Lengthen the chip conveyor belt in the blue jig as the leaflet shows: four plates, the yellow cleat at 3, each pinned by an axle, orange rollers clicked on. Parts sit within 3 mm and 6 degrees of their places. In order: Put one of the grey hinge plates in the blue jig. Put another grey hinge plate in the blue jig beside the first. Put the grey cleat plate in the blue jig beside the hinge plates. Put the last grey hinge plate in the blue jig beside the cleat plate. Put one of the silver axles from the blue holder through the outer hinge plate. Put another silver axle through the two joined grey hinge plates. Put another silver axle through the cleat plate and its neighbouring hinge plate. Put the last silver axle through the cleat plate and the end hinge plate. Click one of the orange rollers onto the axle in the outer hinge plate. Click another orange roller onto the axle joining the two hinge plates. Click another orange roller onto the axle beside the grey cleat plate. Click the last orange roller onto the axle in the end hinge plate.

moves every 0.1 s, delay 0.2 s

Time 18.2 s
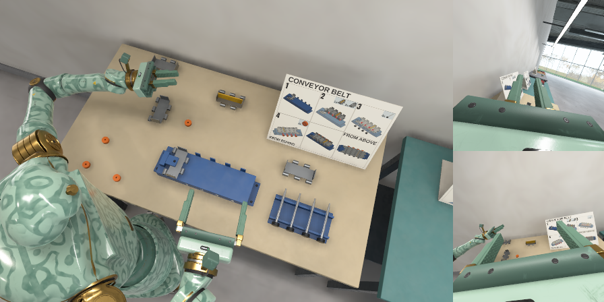C567 R493670297522508597597502477110e488719196 L458708403597478488487496401024e335735410

L486559500508506515500e492465504
L484559501507505517500
L481557502506504518500
L479556504505503519500
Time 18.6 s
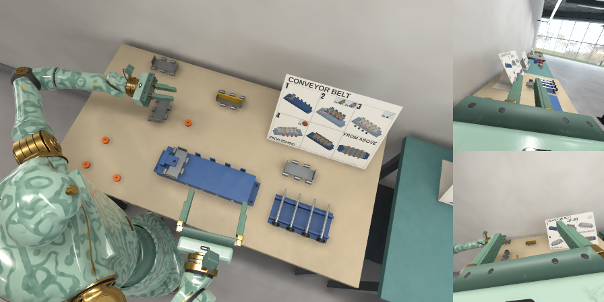C567 R493670297522508597597502477110e488719196 L452733403597499476476505403024e328721411

L477555506505502520500
L476552507505502520500
L473550508504501520500
L471548510503499520500
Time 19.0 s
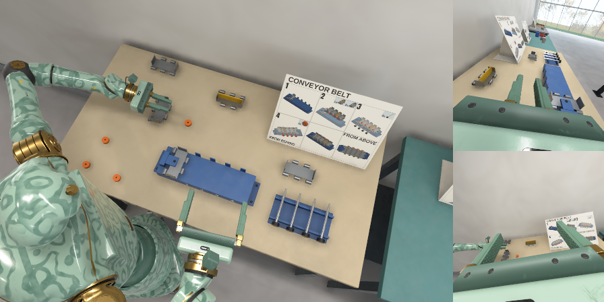C567 R493670297522508597597502477110e488719196 L443757405593527473471505404024e327713411

L469546510503498520500
L469543511504498519500
L472536510503498516500
L477527508502498513500
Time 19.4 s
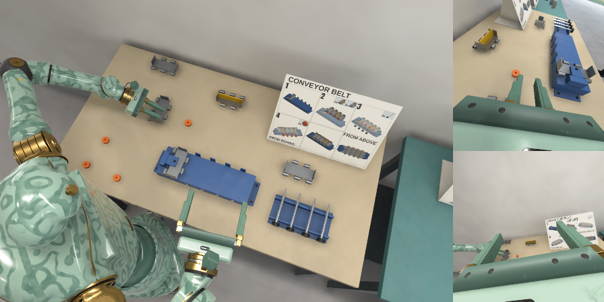C567 R493670297522508597597502477110e488719196 L431778409581553476471501404024e327709411

L486515505
L495505501501500503500
hold
hold
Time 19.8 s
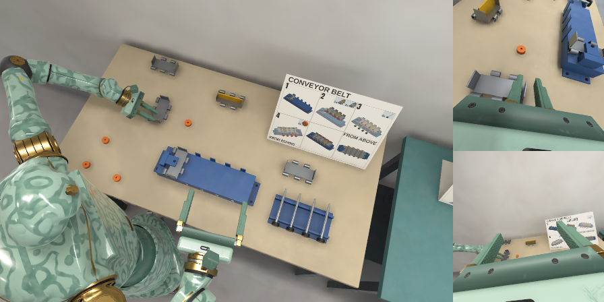C567 R493670297522508597597502477110e488719196 L423787412573565479473500404024e327707412

hold
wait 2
L500510500
L500521501
L499526501500499499500e489541491
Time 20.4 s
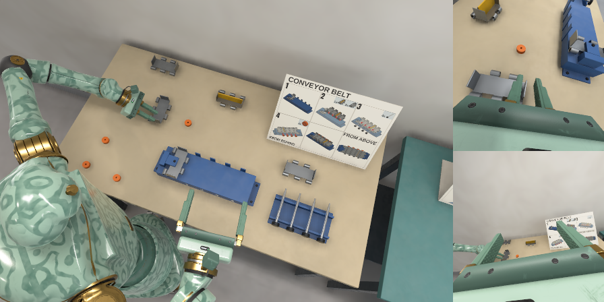C567 R493670297522508597597502477110e488719196 L423787412572566479473500404024e328707412

L500523501e491537490
L500514500e496522494
L501504500e499507498
hold
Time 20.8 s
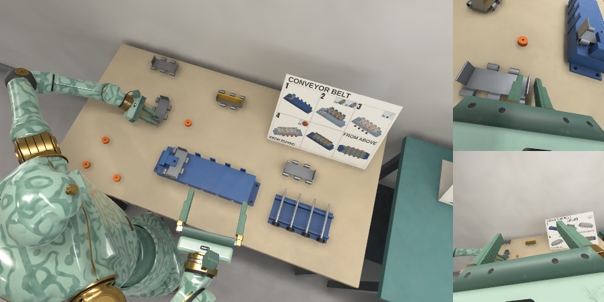C567 R493670297522508597597502477110e488719196 L423797412573565480473500404024e324722409

L499500500500500500476
hold
hold
hold
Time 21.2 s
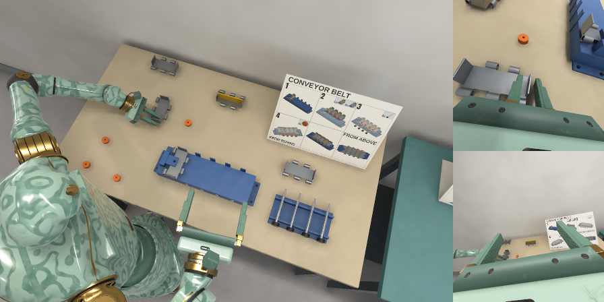C567 R493670297522508597597502477110e488719196 L424798412573565480473500404016e324724408

L500497500
L500488500
L500477500
L500471499
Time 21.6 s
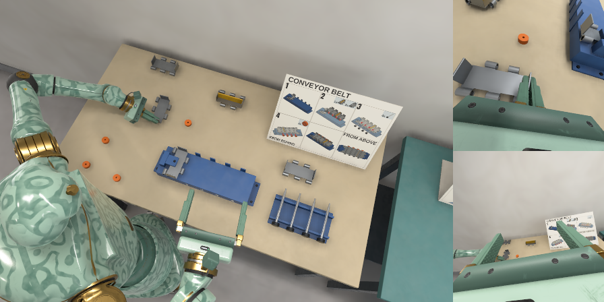C567 R493670297522508597597502477110e488719196 L423798412573565480473500404003e324724408

L501471498501501500500
L500475501
L499487500
hold
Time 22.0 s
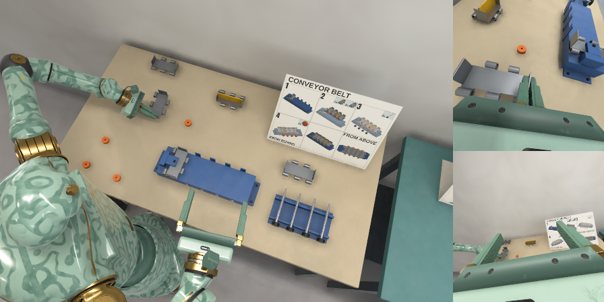C567 R493670297523508597597502477110e488719196 L424786412573566480473501404003e329706412

hold
hold
hold
hold
L501499499
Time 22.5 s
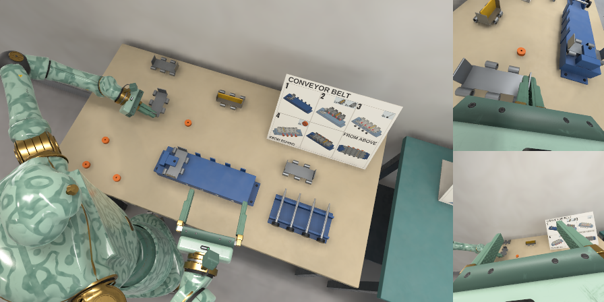C567 R493670297522508597597502477110e488719196 L423784412573565480473500404003e329702412

hold
hold
hold
L507486500500496496500
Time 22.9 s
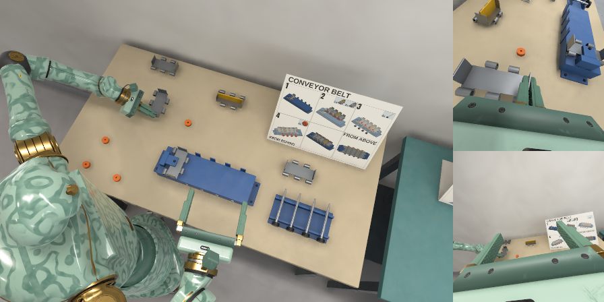C567 R493670297522508597597502477110e488719196 L424784412573565480473500404003e329702412

L514473501499491492500
L520469500498488490500
L524473498498486490500
L528479495496485490500
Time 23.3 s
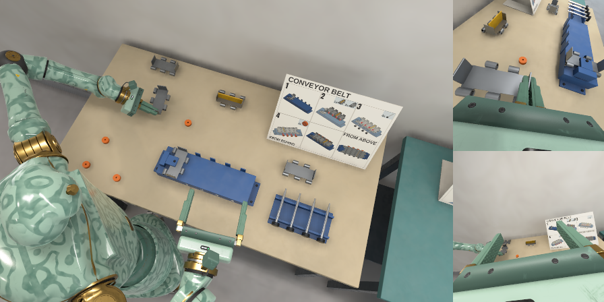C567 R493670297522508597597502477110e488719196 L427777412579560486482501402003e328701411

L530483492495485491500
L525489491496489494500
L514496492498493498500e496538496
L510498492498496499500e495536494
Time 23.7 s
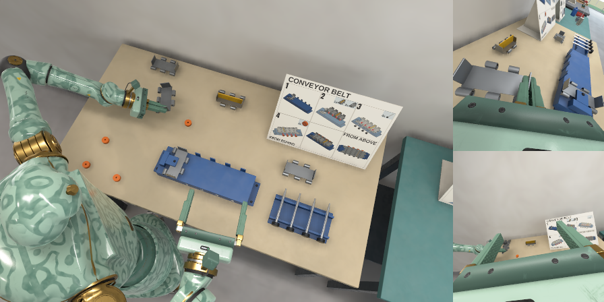C567 R493670297523508597597502477110e488719196 L439769410587549500503496400003e327707411

L509499491498497499500e499530495
L512497490498498499500e503526497
L511498490498497499500
L511497491498497499500
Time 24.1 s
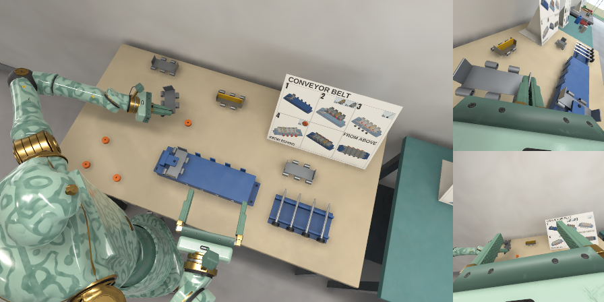C567 R493670297522508597597502477110e488719196 L444769406588547504509492401003e326721410

L515498482497497500500
L524499468496498503500
L529499456496501505500e537549492
L528498450496504506500e543543492
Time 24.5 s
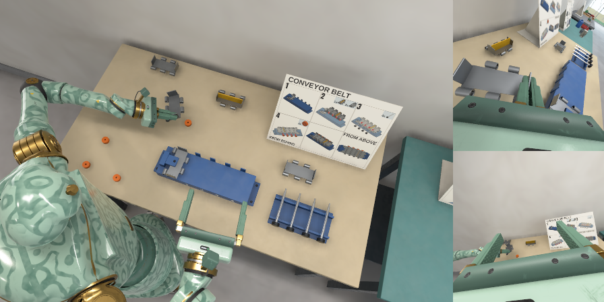C567 R493670297522508597597502477110e488719196 L450769400587548506513487402003e330733408

L522499448498507506500e543533492
L517499447500509507500e543524493
L512500446502512508500e544517493
L508500445504514509500e544513493
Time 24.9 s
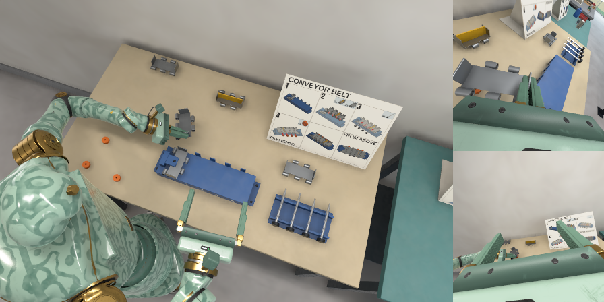C567 R493670297523508597597502477110e488719196 L461769379583556498508484402003e347751405

L504502447506516509500
L500503452507516508500
L496508459508516507500
L493513464508515506500
